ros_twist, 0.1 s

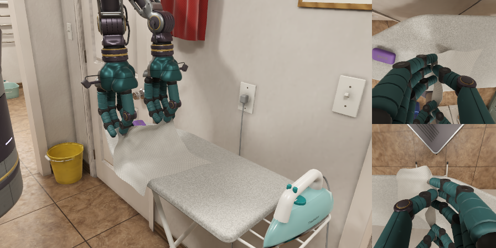R 366 368 1003, 6 -5 -100, -70 71 -8, 0, tips 0 -5 230, 37 -1 232, 0 21 236, -37 0 232. L 505 507 1003, 6 -5 -100, 71 -70 8, 0, tips 0 10 231, 37 -2 232, 0 -15 237, -37 -1 232. Camera 610 -591 1427, -2 92 -38, 100 4 4

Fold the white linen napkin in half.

right_twist: {linear: {x: -0.117, y: 0.112, z: -0.014}, angular: {x: 0.00, y: 0.00, z: 0.00}}
right_gripper: {position: 0.000}
right_thumb: {thumb_x: 0.000, thumb_y: 0.000, thumb_z: 0.000}
right_index: {index_x: 0.000, index_y: 0.000, index_z: 0.000}
right_middle: {middle_x: 0.000, middle_y: 0.000, middle_z: 0.000}
right_ring: {ring_x: 0.000, ring_y: 0.000, ring_z: 0.000}
left_twist: {linear: {x: -0.121, y: 0.119, z: -0.012}, angular: {x: 0.00, y: 0.00, z: 0.00}}
left_gripper: {position: 0.000}
left_thumb: {thumb_x: 0.000, thumb_y: 0.000, thumb_z: 0.000}
left_index: {index_x: 0.000, index_y: 0.000, index_z: 0.000}
left_middle: {middle_x: 0.000, middle_y: 0.000, middle_z: 0.000}
left_ring: {ring_x: 0.000, ring_y: 0.000, ring_z: 0.000}
